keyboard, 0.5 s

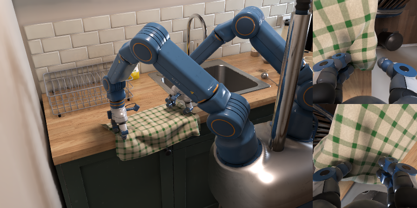R 73 663 1171, -19 97 14, -78 -23 58, 51, tips 0 -38 116, 15 36 117, -15 36 117. L -180 668 999, 3 100 -7, 39 -8 -92, 49, tips 0 37 116, 15 -35 117, -15 -35 117. Camera 1604, -2 48 88, 100 5 0

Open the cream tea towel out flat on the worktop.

R> w1 x1 L> w1 middle -1 0 0
